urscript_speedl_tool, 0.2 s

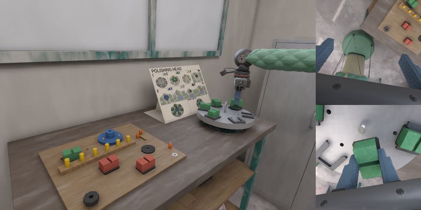R 401 267 850, 0 100 -1, 35 1 94, 32. L -283 -132 252, 0 100 0, 46 0 89, 110. Camera 401, 1 33 94, 100 -4 0

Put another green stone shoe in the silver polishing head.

speedl(in_tool([0.002, -0.001, 0.116, -0.03, 0.00, 0.01]), a=5) # right
rq_move(209) # right
speedl(in_tool([0.000, -0.001, 0.000, 0.00, 0.00, 0.00]), a=5) # left
rq_move(0) # left
